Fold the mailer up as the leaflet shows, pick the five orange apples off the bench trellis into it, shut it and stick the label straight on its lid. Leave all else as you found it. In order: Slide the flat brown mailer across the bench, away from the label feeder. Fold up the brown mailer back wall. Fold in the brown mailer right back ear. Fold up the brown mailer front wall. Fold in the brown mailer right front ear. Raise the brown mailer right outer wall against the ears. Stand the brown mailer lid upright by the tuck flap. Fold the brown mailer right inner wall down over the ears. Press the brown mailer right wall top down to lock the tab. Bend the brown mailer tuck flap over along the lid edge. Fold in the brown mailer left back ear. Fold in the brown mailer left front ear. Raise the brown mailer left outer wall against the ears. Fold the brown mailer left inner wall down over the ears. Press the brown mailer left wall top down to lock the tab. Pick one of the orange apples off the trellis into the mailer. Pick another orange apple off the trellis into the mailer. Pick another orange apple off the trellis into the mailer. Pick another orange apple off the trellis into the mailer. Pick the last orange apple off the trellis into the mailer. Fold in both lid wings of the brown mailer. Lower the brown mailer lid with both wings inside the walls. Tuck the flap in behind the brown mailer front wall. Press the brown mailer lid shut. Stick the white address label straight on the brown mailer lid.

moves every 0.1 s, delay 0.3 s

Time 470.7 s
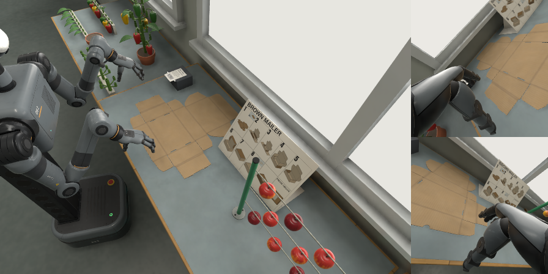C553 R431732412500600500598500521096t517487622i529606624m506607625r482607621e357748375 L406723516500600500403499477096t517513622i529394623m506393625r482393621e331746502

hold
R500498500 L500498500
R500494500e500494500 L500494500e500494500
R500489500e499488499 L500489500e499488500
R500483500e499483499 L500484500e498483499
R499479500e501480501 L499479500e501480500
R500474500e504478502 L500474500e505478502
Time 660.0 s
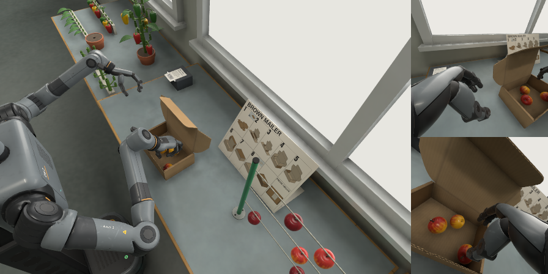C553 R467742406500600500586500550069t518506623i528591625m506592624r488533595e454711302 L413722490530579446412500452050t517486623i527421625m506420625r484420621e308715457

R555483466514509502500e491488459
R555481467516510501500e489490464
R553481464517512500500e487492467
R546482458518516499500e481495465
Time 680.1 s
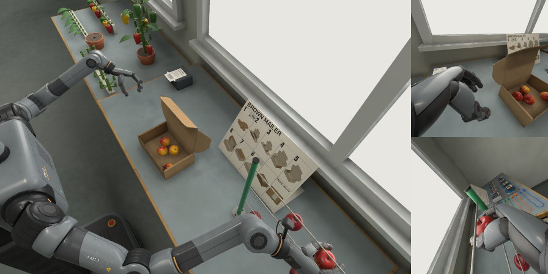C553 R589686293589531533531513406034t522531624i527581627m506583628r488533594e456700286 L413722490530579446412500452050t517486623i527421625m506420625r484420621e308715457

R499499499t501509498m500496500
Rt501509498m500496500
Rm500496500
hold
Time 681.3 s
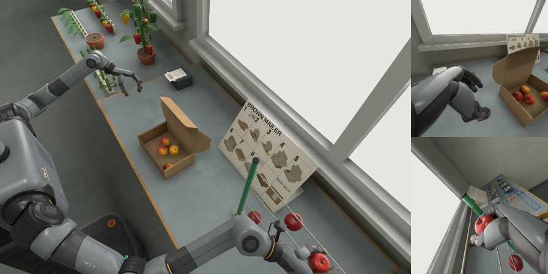C553 R580683290589531533531513406027t522534624i527580627m506575628r488533594e451704278 L413722490530579446412500452050t517486623i527421625m506420625r484420621e308715457

R455492495497495501500
R462504514492489503500
R469516533488484504500e476507482
R473524545486480505500e479503484
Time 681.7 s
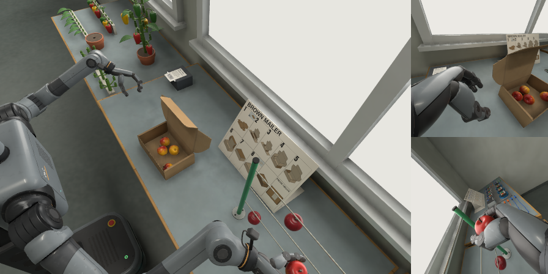C553 R561678285588532536534512407027t522534624i527580627m506575628r488533594e439708264 L413722490530578446412500452050t517486623i527421625m506420625r484420621e308715457

R474527550485478505500e483500486
R474529551484477505500e487497487
R475529552484477505500e492493489
R475529553484477505500e497489491
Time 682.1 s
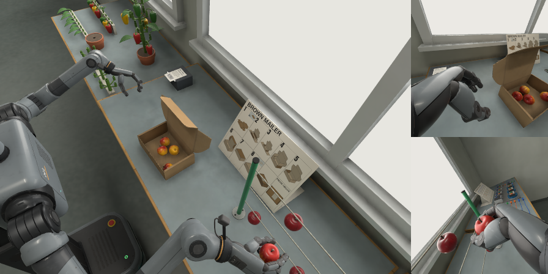C553 R547688303573546550558497419027t522534624i527580627m506575628r488533594e430710258 L413722490530579446412500452050t517486623i527421625m506420625r484420621e308715457

R475528553484477505500e502487493
R475529553484477506500e507485496
R476528553485478506500e513484501
R475528554485477505500e517484505
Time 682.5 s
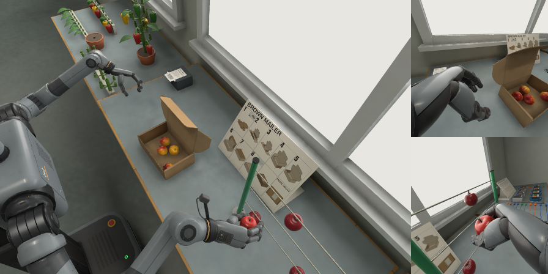C553 R535701326551564558582485445027t522534624i527580627m506575628r488533594e428706254 L413722490530579446412500452050t517486623i527421625m506420625r484420621e308715457

R475528554484477505500e521485509
R475528555484477505500e525489517
R475528555484477505500e526495523
R474528554485478505500e526499528
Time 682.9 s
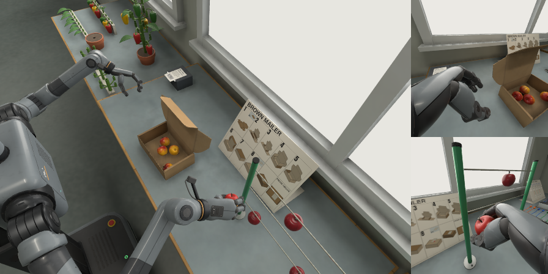C553 R523714349526580553596483479027t522534624i527580627m506575628r488533594e436700256 L413722490530579446412500452050t517486623i527421625m506420625r484420621e308715457

R471528553485479505500
R465526548484481504500
R458524543483484502500
R450521537483488500500
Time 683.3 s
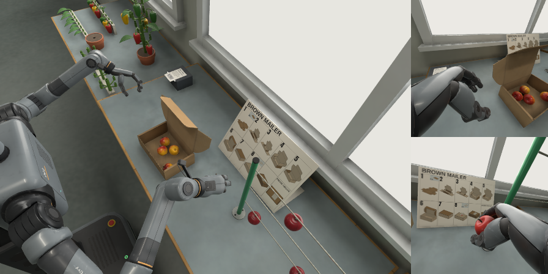C553 R511727372505593537598489514027t522534624i527580627m506575628r488533594e447699268 L413722490530579446412500452050t517486623i527421625m506420625r484420621e308714457

R446519533484491499500
R446517532486492499500
R449515534488492499500e509510542
R456512539492494499500e507509547
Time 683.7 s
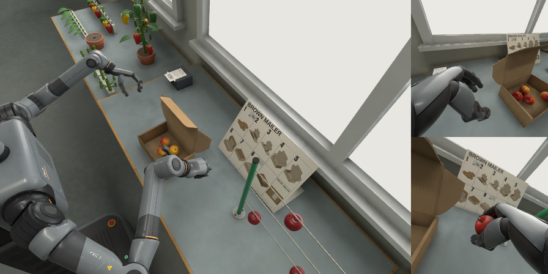C553 R489737387499599513594496535027t522534624i527580627m506575628r488533594e453704283 L413722490530579446412500452050t517486623i527421625m506420625r484420621e308715457

R463509543496496499500e503510549
R470510542499497500500e499510544
R475514537e496509537
R483516527
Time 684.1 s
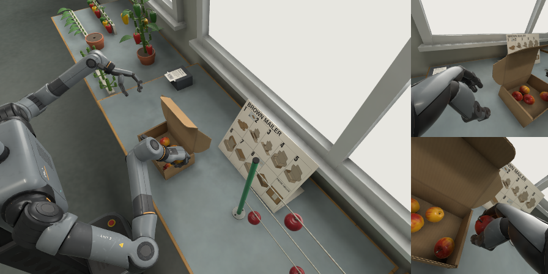C553 R470743403500600500590500543027t522534624i527580627m506575628r488533594e456709303 L413722490530579446412500452050t517486623i527421625m506420625r484420621e308715457

R489515518
R495510508
R498503502
hold
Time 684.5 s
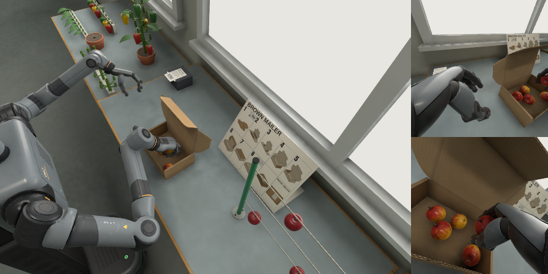C553 R462749416500600500590500544027t522534624i527580627m506575628r488533594e453713316 L413722490530579446412500452050t517486623i527421625m506420625r484420621e308715457

hold
R504512502
R507525504
R506530504
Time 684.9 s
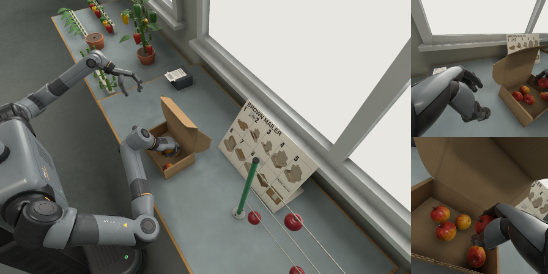C553 R461750417500600500590500545027t522534624i527580627m506575628r488533594e453713316 L413722490530579446412500452050t517486623i527421625m506420625r484420621e308715457

R503527502
R501523500
R500519500e498502500
R500511500
